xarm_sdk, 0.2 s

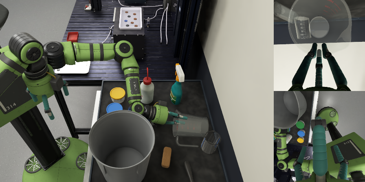R 346 48 412, 0 0 -100, 0 -100 0, 102. L 594 496 114, 69 66 -30, -72 56 -41, 17. Camera 867 -84 1000, -47 47 -75, 71 71 0
right.set_servo_cartesian([346.4, 47.6, 411.7, -180.0, 0.0, 0.0])
right.set_gripper_position(850)
left.set_servo_cartesian([593.5, 495.7, 114.0, -126.9, 59.5, -79.2])
left.set_gripper_position(139)

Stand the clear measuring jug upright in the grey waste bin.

right.set_servo_cartesian([346.7, 48.1, 411.7, -180.0, 0.0, 0.0])
left.set_servo_cartesian([591.4, 495.0, 122.0, -123.2, 61.3, -74.9])
left.set_gripper_position(78)
